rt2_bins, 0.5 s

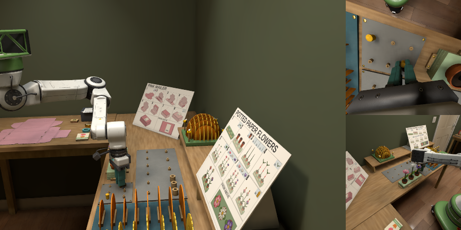R 430 -421 811, 0 0 -100, 62 79 0, 13. Base. Camera -579 -1016 1445, 90 32 -29, 33 -94 -1

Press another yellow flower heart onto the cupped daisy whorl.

0 139 134 182 128 128 128 238 128 128 128
